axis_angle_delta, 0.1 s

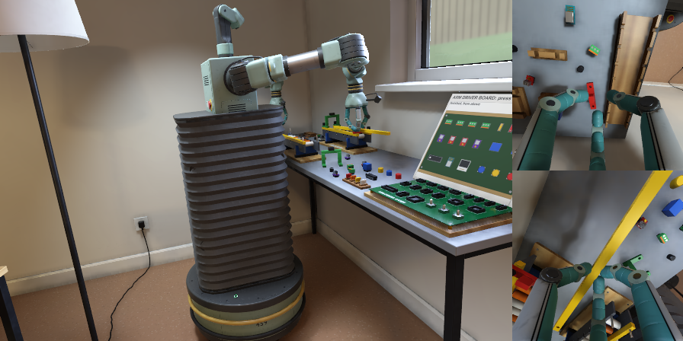R 519 -155 865, 4 0 -100, -99 -13 -4, 12, tips 0 -18 146, 9 8 144, -9 8 144. L 386 504 849, -1 -1 -100, -81 -58 1, 32, tips 0 24 147, 21 -12 147, -21 -12 147. Base. Camera -253 -1479 1093, 23 94 -24, 96 -26 -10

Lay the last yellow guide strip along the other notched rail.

right position: -3.6 6.7 1.0; rotation: 0.18 -0.09 -0.98 2.0; gripper: 0.0; thumb: 0.0 0.7 -0.3; index: -0.4 -0.5 -0.3; middle: 0.3 -0.5 -0.3
left position: 0.9 5.5 -4.3; rotation: 0.16 -0.09 0.98 5.1; gripper: 3.3; thumb: 0.0 0.0 0.0; index: 0.0 0.0 0.0; middle: 0.0 0.0 0.0
base: 0.0 0.0 0.0
